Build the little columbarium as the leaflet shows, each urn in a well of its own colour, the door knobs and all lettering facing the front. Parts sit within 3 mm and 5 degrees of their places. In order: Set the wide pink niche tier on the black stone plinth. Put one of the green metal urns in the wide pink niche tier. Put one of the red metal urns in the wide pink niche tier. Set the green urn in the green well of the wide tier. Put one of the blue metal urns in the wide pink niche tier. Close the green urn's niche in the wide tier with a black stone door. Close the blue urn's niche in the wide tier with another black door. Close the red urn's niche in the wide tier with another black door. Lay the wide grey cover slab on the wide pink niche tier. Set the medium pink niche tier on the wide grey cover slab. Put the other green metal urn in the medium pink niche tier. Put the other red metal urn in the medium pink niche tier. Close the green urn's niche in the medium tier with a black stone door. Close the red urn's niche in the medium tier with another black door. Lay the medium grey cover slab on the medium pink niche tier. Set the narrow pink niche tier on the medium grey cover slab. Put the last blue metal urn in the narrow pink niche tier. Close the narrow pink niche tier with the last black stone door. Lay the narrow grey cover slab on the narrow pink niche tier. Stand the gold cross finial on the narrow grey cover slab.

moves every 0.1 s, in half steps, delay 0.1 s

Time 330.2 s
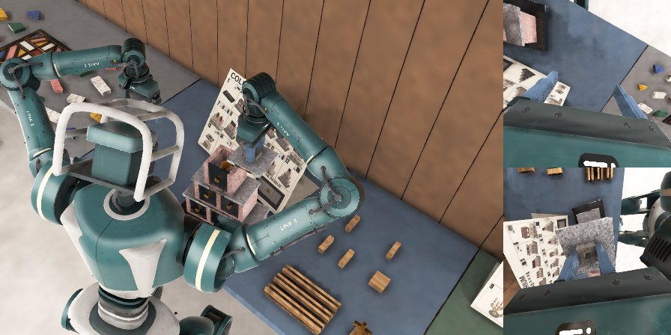C549 R509737468500600500447500415032e556707412 L429758525500600500414500551104e357713508

R437500525500496500500
R443502523502496500500e468476534
R457502518
R473502511
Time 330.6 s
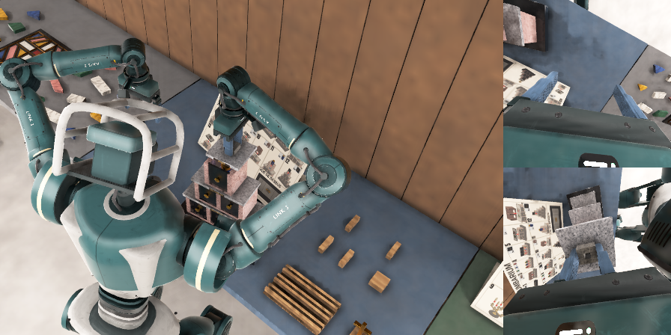C549 R496738473501600500449500414032e549701422 L429758525500600500414500551104e357713508

R488502505
R498506502
R500512500
R500516498
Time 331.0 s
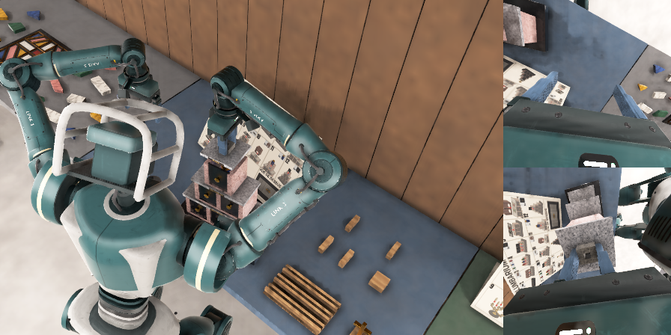C549 R494739474500600501449501414032e547700424 L429758525500600500414500551104e357713508

R500516498
R502516498
R502512498
R500508500
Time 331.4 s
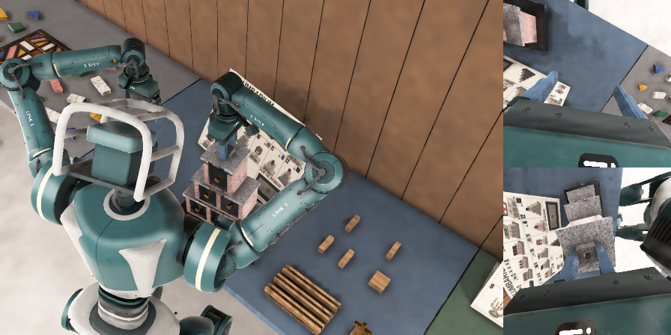C549 R494743474500600500449501414032e548702424 L429758525500600500414500551104e357713508

R500502500
hold
hold
R498500500500498502500
R498502500
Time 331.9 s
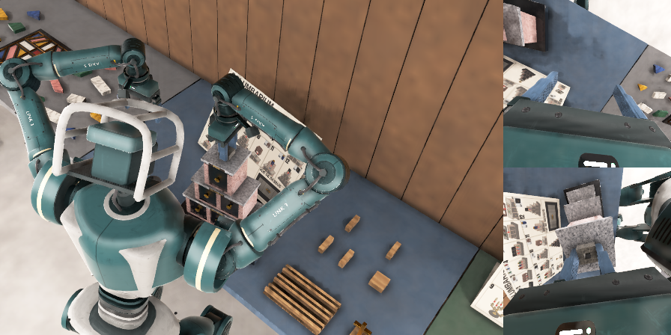C549 R494744474500600500449501414032e549702424 L429758525500600500414500551104e357713508

R498502500
R498502500
R498502500
R498502500
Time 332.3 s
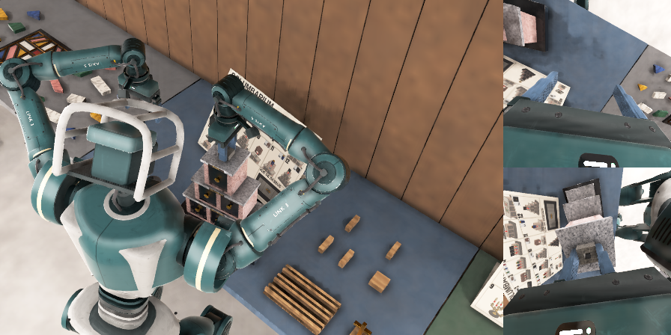C549 R493745474500600500450500414032e549703425 L429758525500600500414500551104e357713508

R500502500
R500502502
hold
R500502500
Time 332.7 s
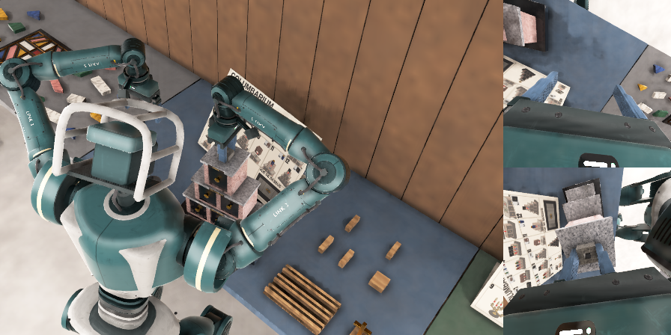C549 R493746474500600500450500414032e549703425 L429758525500600500414500551104e357713508

hold
R500498500
hold
hold
hold
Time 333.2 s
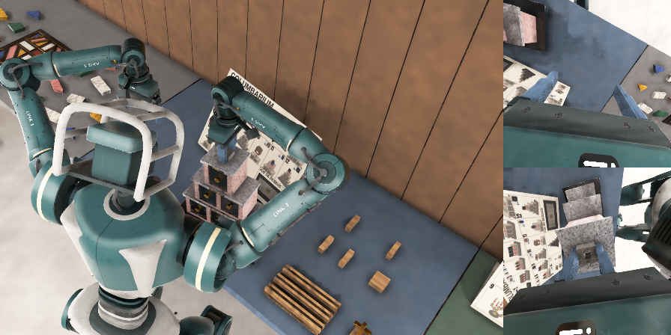C549 R493746474500600500450500414032e549703425 L429758525500600500414500551104e357713508

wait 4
R500498498
hold
hold
R500500500
R500502500
hold
hold
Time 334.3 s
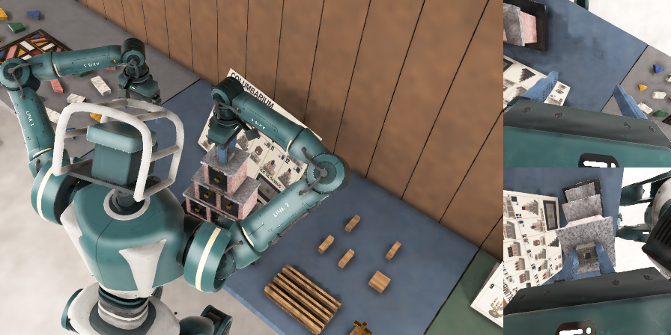C549 R493746474500600500450500414032e550703425 L429758525500600500414500551104e357713508

R500500500
hold
R500500500
R500502500
hold
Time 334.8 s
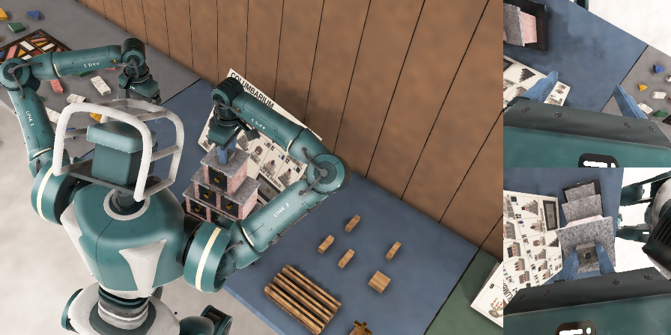C549 R494747474500600500450500414032e550703425 L429758525500600500414500551104e357713508

R500498500
hold
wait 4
R500500500500500500514
R500500500500500500512
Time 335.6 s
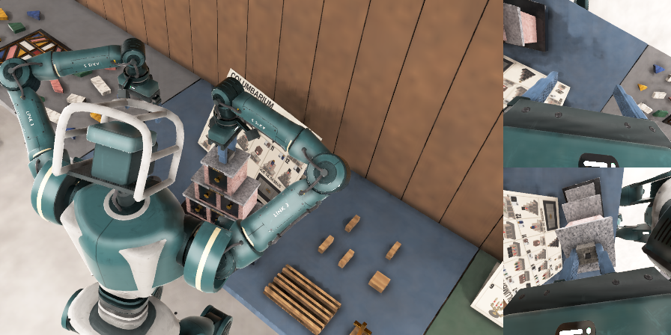C549 R494747474500600500450500414032e550703425 L429758525500600500414500551104e357713508

hold
hold
hold
R500492500
R502482500
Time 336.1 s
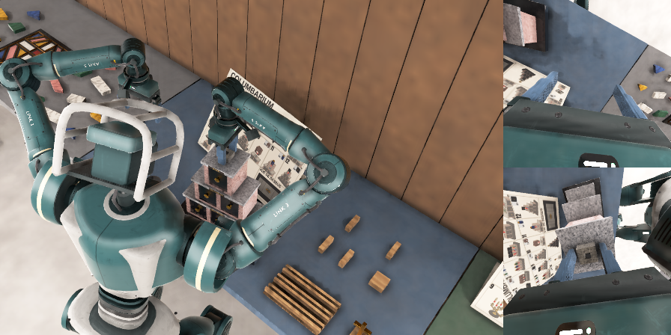C549 R494747474500600500450500414044e550703425 L429758525500600500414500551104e357713508

R508464496
R516450495500500500496
R537460488500502500500
R559488479500504500500
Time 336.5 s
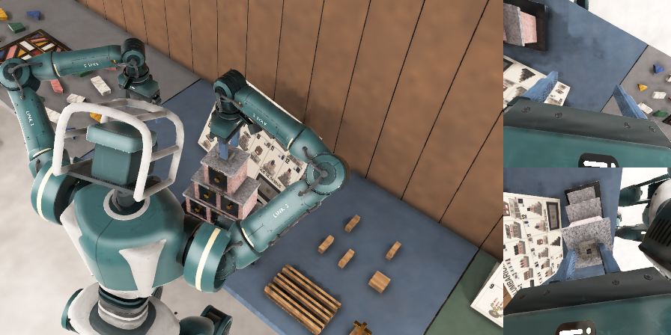C549 R495739473499600500450500414040e549702424 L429758525500600500414500551104e357713508

R574508474500504500497e537528452
R577518476498506500494
R575520476498506500500
R575520476500504498500
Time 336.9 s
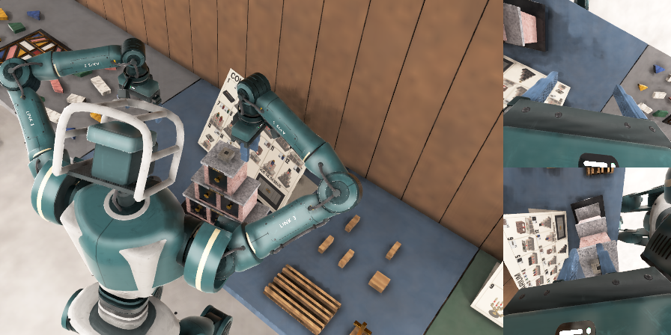C549 R510739468499600500447500415034e557708414 L429758525500600500414500551104e357713508

R573520476500504498500
R572522474500506500496e523538451
R568528472500506500500
R564536469
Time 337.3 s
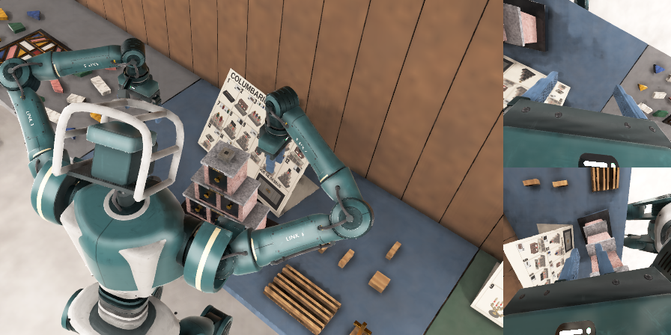C549 R526744463499600500444500417030e563717404 L429758525500600500414500551104e357713508

R558548467498502498500
R552554465498504498500
R548556465
R546554466500502500503
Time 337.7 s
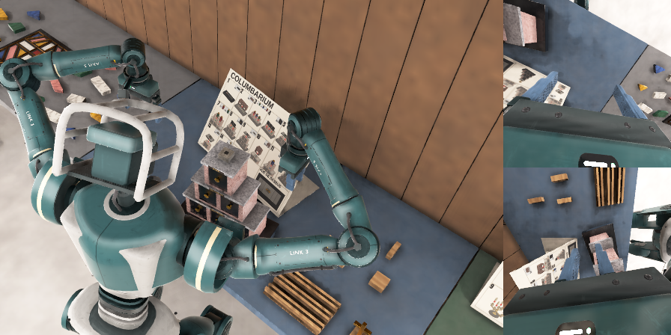C549 R539754456500600500441500419030e567729393 L429758525500600500414500551104e357714508

R546552466500502500500
R546552464500502500494
R544552464500502500500
R544554464500502500500
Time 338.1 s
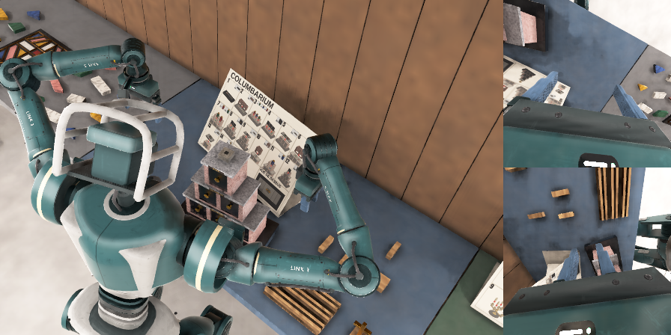C549 R549766448499600500440500420033e568740381 L429758525500600500414500551104e357714508

R546556464
R546554464500504498500
R546554462
R546554460500502500500
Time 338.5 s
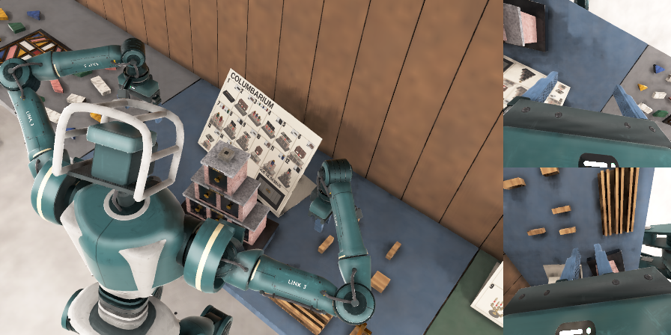C549 R559778440500600500439500421027e565750370 L429758525500600500414500551104e357714508

R543548452500502500500e472544454
R539540442
R534528436e463534450
R528522429498502500500e459520444
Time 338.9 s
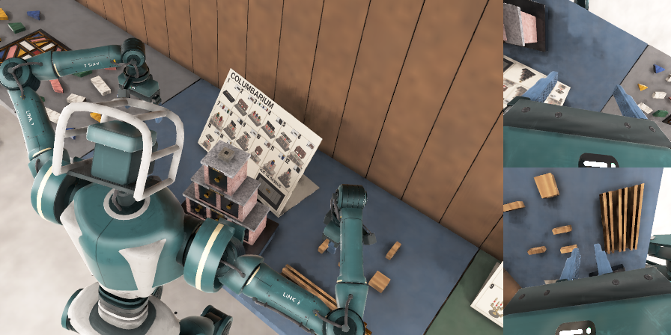C549 R569788430500600500438500422027e559760360 L429758525500600500414500551104e357713508

R524516427e457508444
R524512425500502500500e453500445
R524512425e451492447
R526516425e451482451
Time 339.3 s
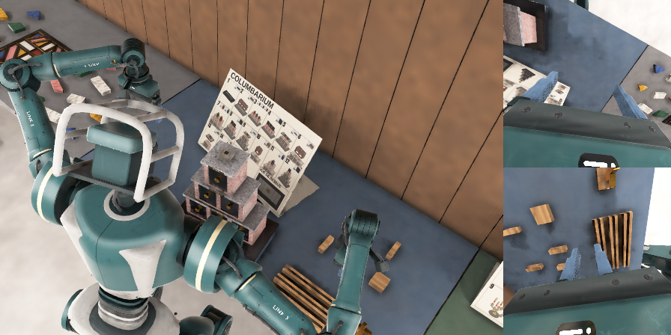C549 R575792414499600500437500423027e549763348 L429758525500600500414500551104e357714508

R526516425e450476455
R528516423498502500500e450470457
R526516425e456464464
R522514429500502500500e456460468
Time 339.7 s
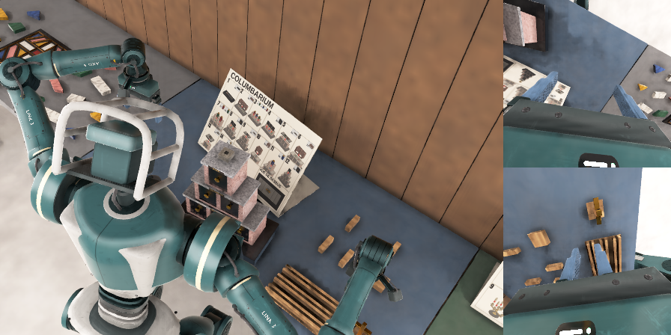C549 R580796397499600500436500423027e538758338 L429758525500600500414500551104e357713508

R517508445
R512506463
R507506480
hold
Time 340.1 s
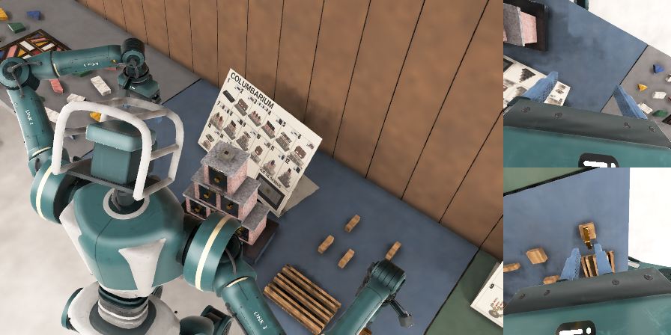C549 R584798385499600500436500424027e531752333 L429758525500600500414500551104e357713508

hold
R500506500
R500514500500500498503
R498528500
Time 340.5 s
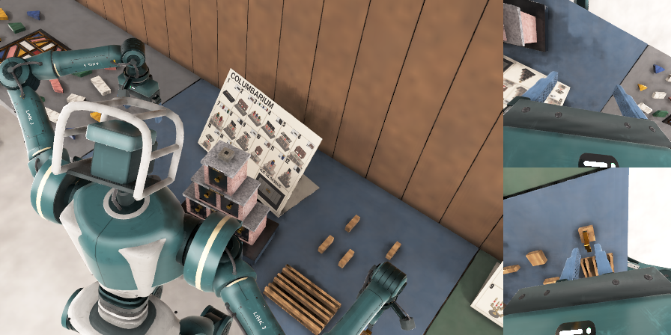C549 R585799384499600500436500424027e531752333 L429758525500600500414500551104e357713508

R496538500500502498494
R498542500
R500538502
R500528502
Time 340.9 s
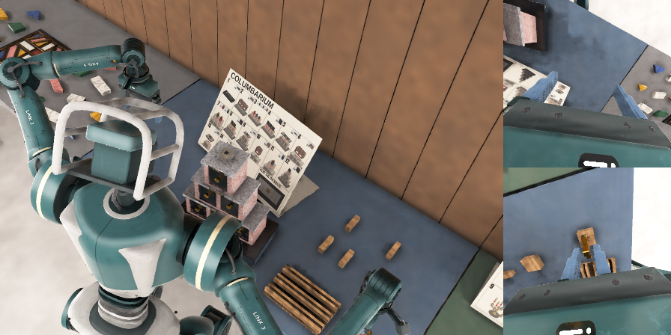C549 R584806384501600500435500424024e530753332 L429758525500600500414500551104e357713508

R500518500
R500510500
R500502500
hold
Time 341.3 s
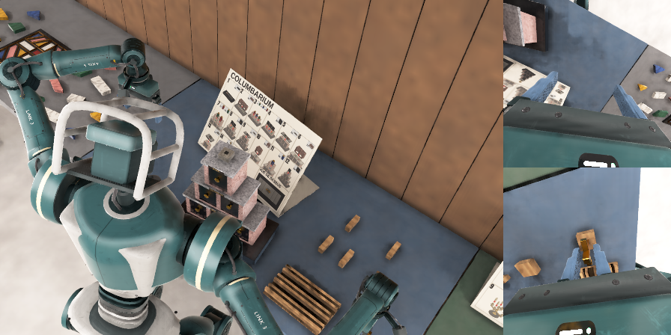C549 R584811384501600500435500424024e530753332 L429758525500600500414500551104e357713508

R500500500500500500476
R500500500
hold
hold
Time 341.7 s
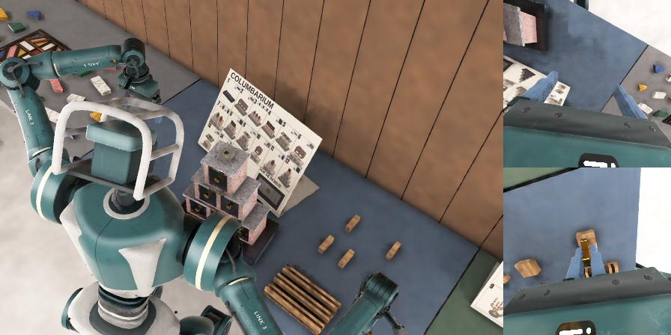C549 R584811384501600500435500424010e530753332 L429758525500600500414500551104e357713508

hold
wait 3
R498496500
R498490500
R500482500
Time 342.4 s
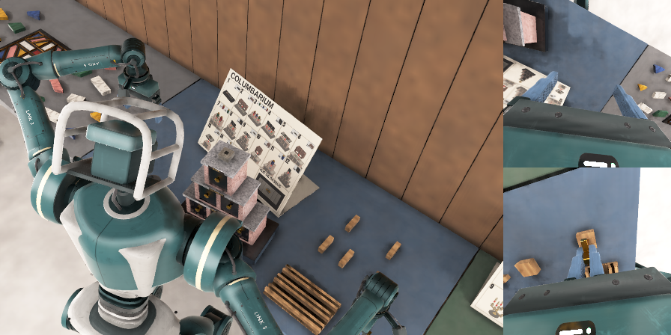C549 R584810384501600500435500424010e530753332 L429758525500600500414500551104e357713508

R500474500
R500470500
R498470500e500502500
R498470500
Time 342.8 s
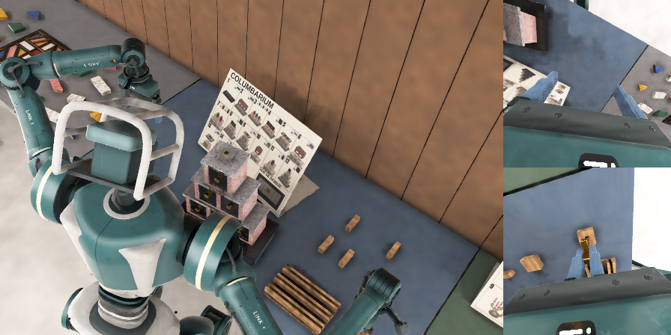C549 R584805384501600500435501424010e529752332 L429758525500600500414500551104e357713508

R500470500
R500478500
R500488500
R500494500
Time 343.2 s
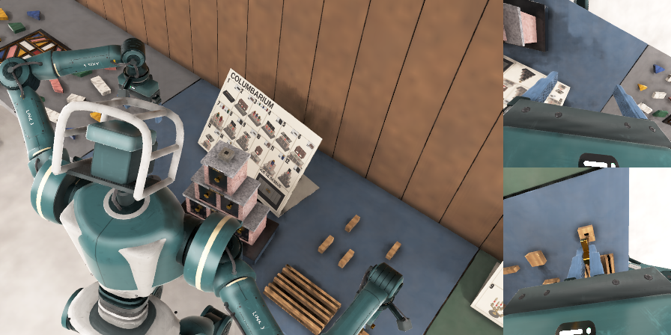C549 R584800384501600500435501424010e530752332 L429758525500600500414500551104e357713508

hold
hold
hold
R497498510
R495496524
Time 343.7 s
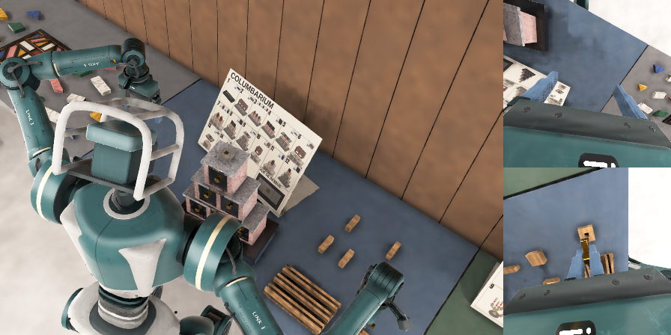C549 R584799384501600500435500424010e530751332 L429758525500600500414500551104e357713508

R490490543
R487486559500498500500e535502520
R484486569
R484484573
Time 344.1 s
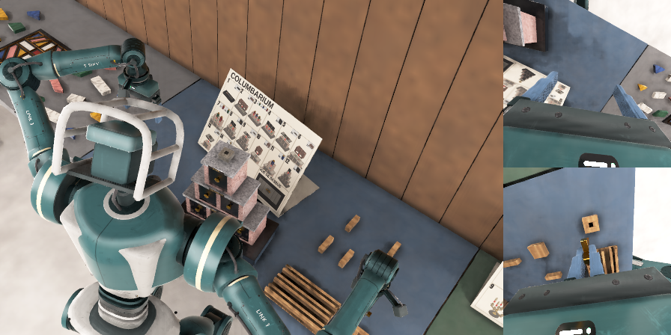C549 R582797393501600500435500424010e535751335 L429758525500600500414500551104e357713508

R482484575500498502500
R482486575
R482484575
R482482577
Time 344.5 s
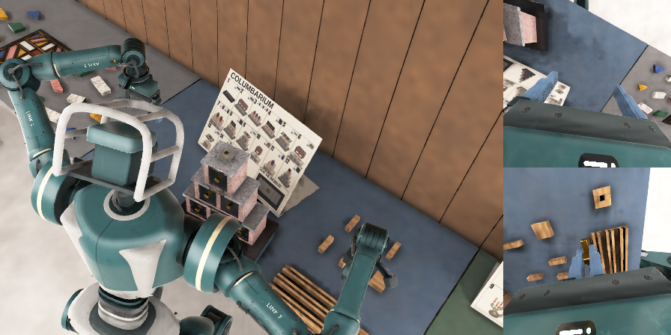C549 R578794409500600500436500423010e545750343 L429758525500600500414500551104e357714508

R482482577500498500500
R482482577
R480482573
R474478571502498500500
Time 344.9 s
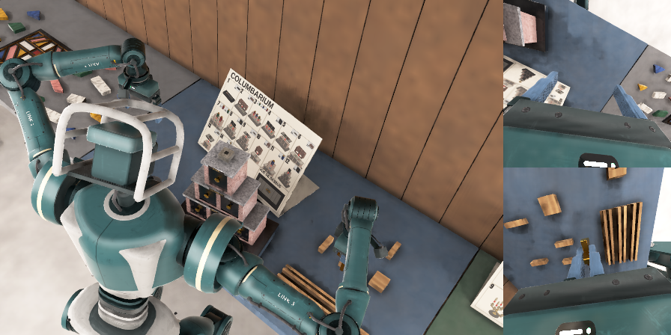C549 R574790426500600499437499422010e556749355 L429758525500600500414500551104e357714508

R469466560
R463454552500498500500
R460448542
R456444536500498500500
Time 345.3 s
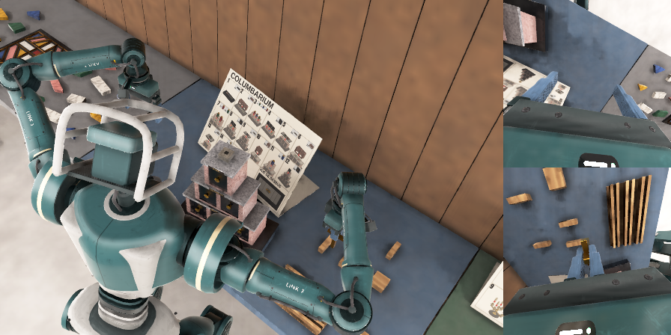C549 R567783440500600500438500422010e564749368 L429758525500600500414500551104e357714508

R454442532
R454444530e515484551
R463450526500498502500e510472541 Le498494500
R469456520e504464530
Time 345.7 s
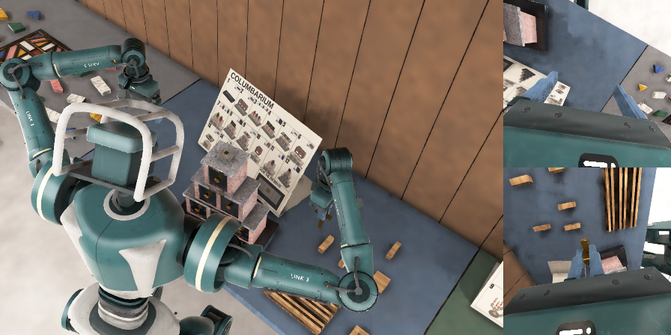C549 R558771447500600500438500421010e568748380 L429758525500600500414500551104e357713508

R471458518e502464528
R467452524500498500500e500456534
R460448530
R456442532e495448546
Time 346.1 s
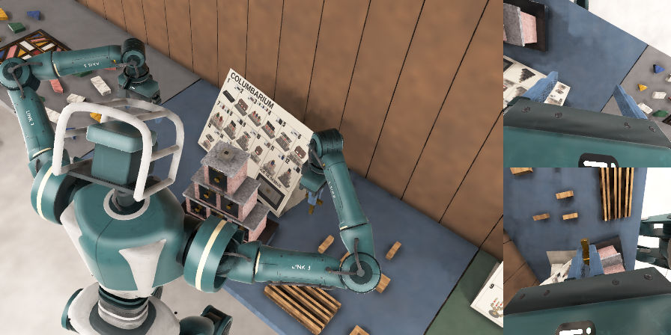C549 R551761452500600500440499420010e569739387 L429758525500600500414500551104e357713508

R454440532500498500500
R454440532e488442543
R456442532502498500500
R454442532502498500500e478442539
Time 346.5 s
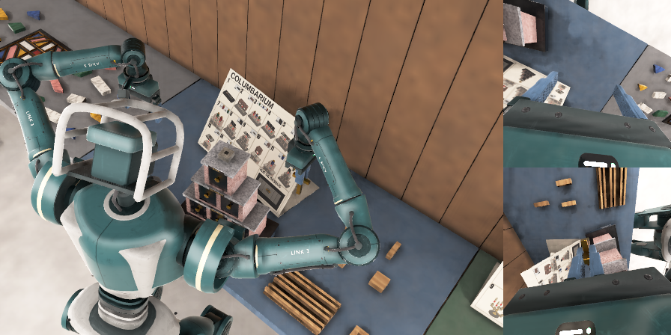C549 R541748459500600499440499420010e567727398 L429758525500600500414500551104e357713508

R452442529500498500500
R448446527500496500500e468438532
R443452525e461432522
R439464521500496500500e461438518
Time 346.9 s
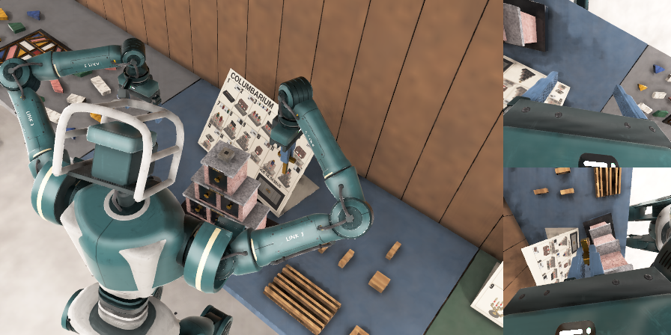C549 R530735465500600500442500418010e561714406 L429758525500600500414500551104e357713508

R433472520500496500500
R429480518500496500500
R427484518500494500500e466466532
R425486516502494500500
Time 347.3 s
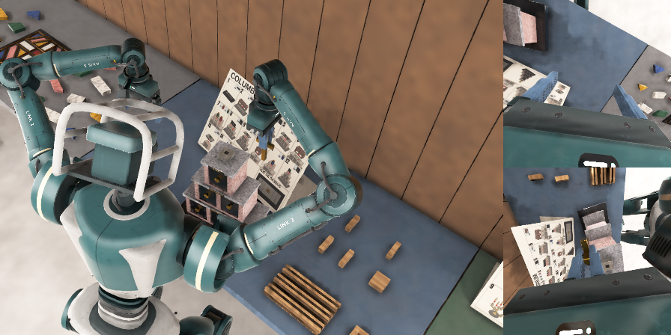C549 R515729470500600499444500417010e553703412 L429758525500600500414500551104e357713508

R423486514502494500500
R425490514500494500500
R433496514500496500500e462474528
R455506510
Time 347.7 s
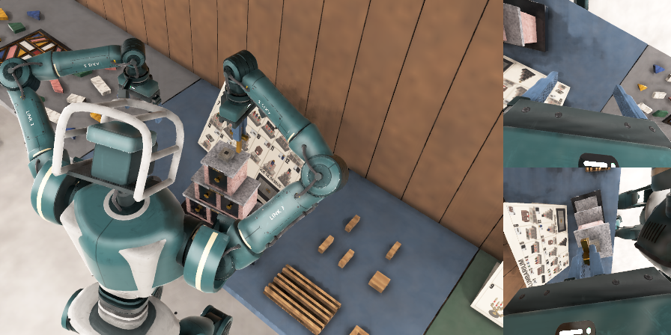C549 R499726473501600500448500414010e545696420 L429758525500600500414500551104e357713508

R482514503
R496514500
hold
hold
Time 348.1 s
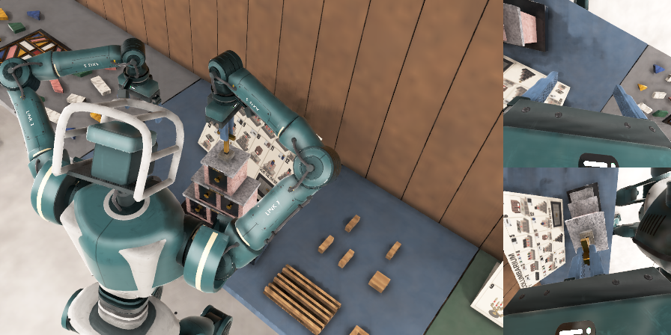C549 R493728474501600500449500414010e542694422 L429758525500600500414500551104e357713508

hold
hold
R502502498500498500500
R502504498
hold
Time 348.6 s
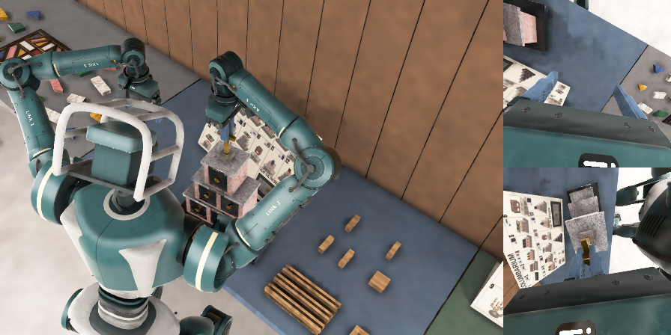C549 R493729474501600500450500414010e542695422 L429758525500600500414500551104e357713508

R500502500
R498504500
R498504500
R500504500
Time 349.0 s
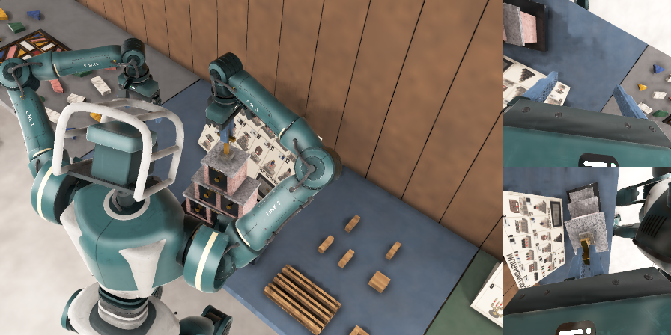C549 R493730474501600500450501414010e543695422 L429758525500600500414500551104e357713508

R500504498
R500504498
R500504498
R498504498
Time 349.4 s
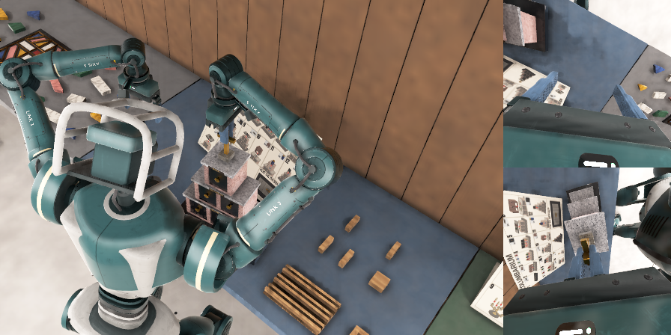C549 R493731474501600501450501414010e543695422 L429758525500600500414500551104e357713508

R498504498
R500504500
R500506500
R500506500
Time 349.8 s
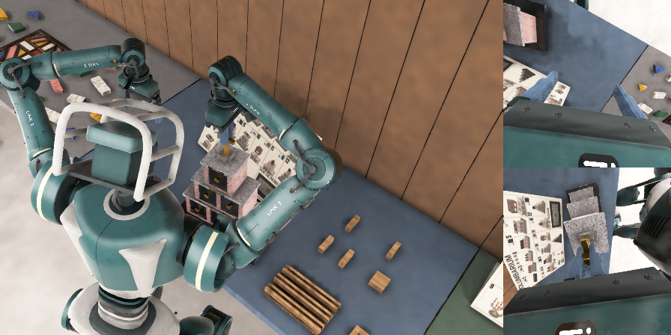C549 R493732474501600500450501414010e543695422 L429758525500600500414500551104e357713508

R500504500
R500504500
R500504500
R500504500
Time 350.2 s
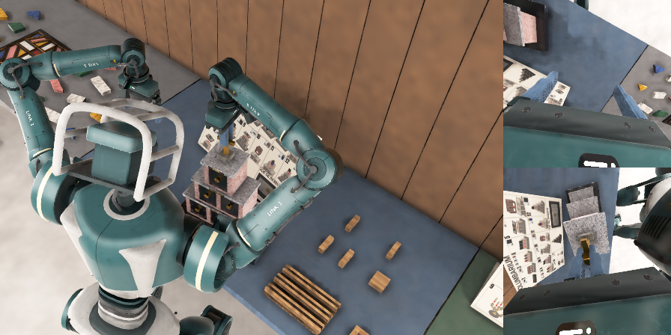C549 R493733474501600500450500414010e544696422 L429758525500600500414500551104e357713508

R500504500
R500504500
R500500500
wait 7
R500502500
hold
hold
R500504500
R502506498
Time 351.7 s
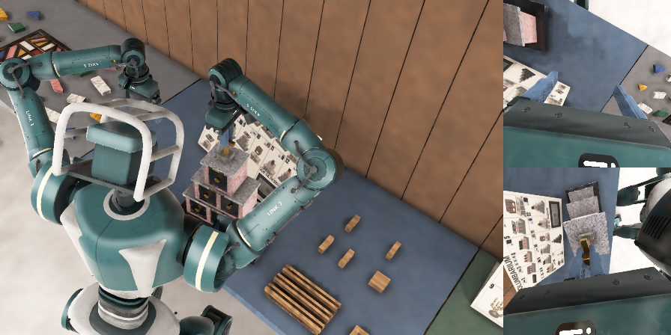C549 R493733474501600500450501414010e544696422 L429758525500600500414500551104e357713508

hold
R502506500
hold
R500508500
hold
R500500500500500500500
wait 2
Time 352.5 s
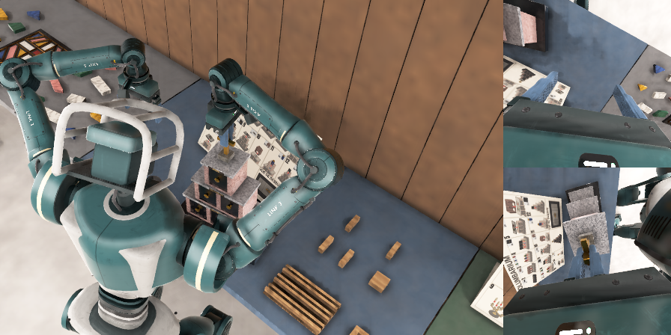C549 R493733474501600500450501414010e544696422 L429758525500600500414500551104e357713508

hold
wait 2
R500500500498500500520
hold
hold
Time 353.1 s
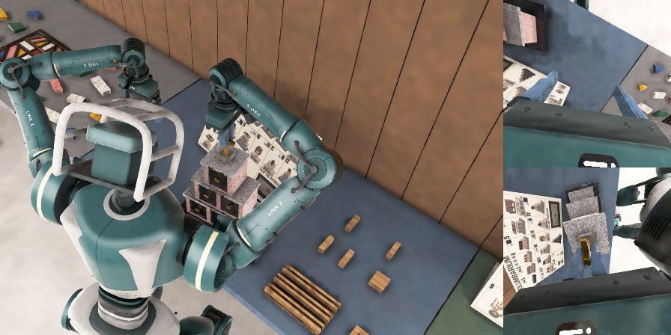C549 R493733474501600500450500414018e544696422 L429758525500600500414500551104e357713508

hold
hold
R502498500
R502492500
R500482500
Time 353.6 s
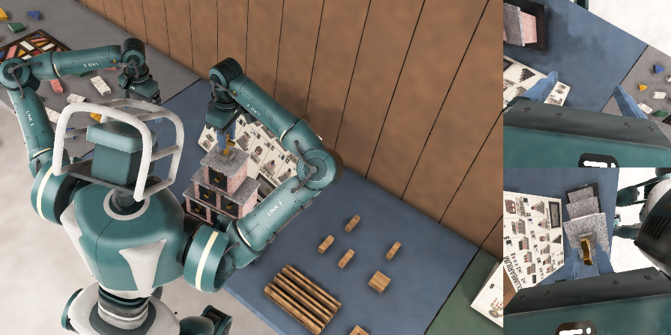C549 R493733474501600500450500414030e544696422 L429758525500600500414500551104e357713508

R500474500500500500504
R500468498
R500466498
R500466500
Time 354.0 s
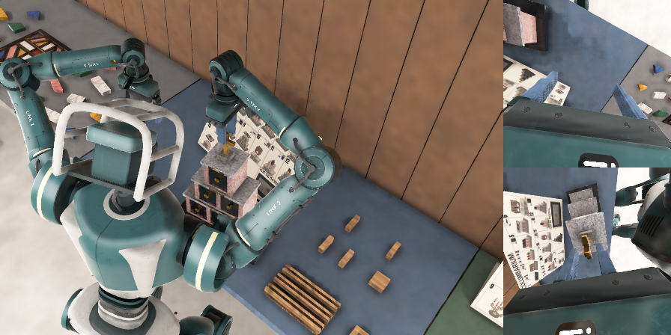C549 R493727473501600500450500414034e543695422 L429758525500600500414500551104e357713508

R500470500
R498478500
R500484500500500500505
hold
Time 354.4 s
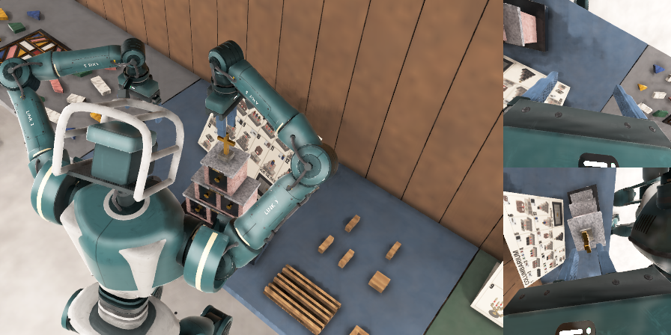C549 R493721473501600500450500414034e541693423 L429758525500600500414500551104e357713508

hold
R500500500500500498497
hold
R500500500500500500500
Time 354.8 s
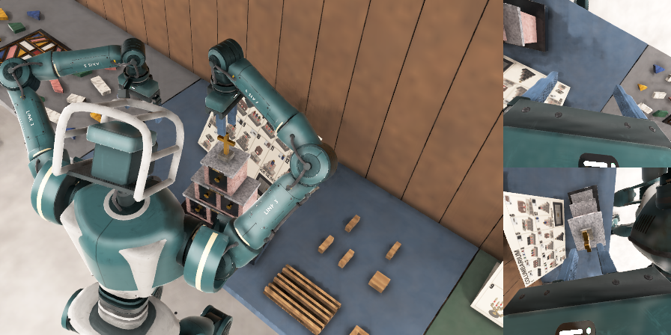C549 R493720474501600500450500414036e540693423 L429758525500600500414500551104e357713508

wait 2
R508500496500500500503
R521500491500500500511
R537500484e521510473
R551500477500500502510
